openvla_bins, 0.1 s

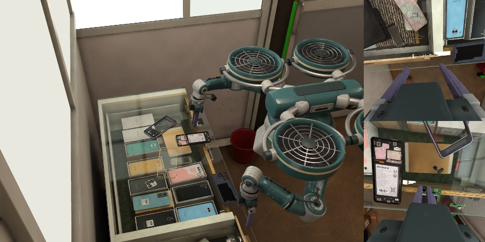R 64 10 1882, -10 74 66, -22 -66 71, 10. L 241 358 1416, 0 73 68, -22 -67 71, 80. Camera 1305, 0 -73 -68

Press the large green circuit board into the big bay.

128 128 128 128 128 128 23 128 128 128 128 128 128 255
